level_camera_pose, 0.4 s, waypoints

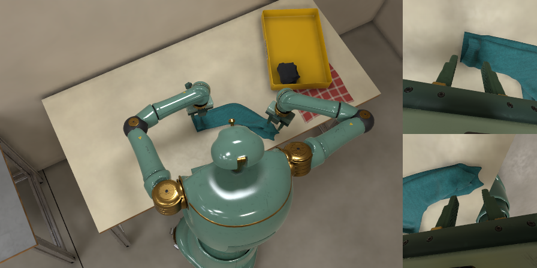R 381 1787 756, -7 99 -10, 82 0 -58, 44. L 50 1787 799, 0 100 0, 94 0 33, 44. Base. Camera 2679, 3 93 37, 100 -3 0
R595947439493599490582500442044 L512947450500600500594500533044 B500500500

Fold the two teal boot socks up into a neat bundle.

R594956440490599492582503442048 L503945445500600500594500533041
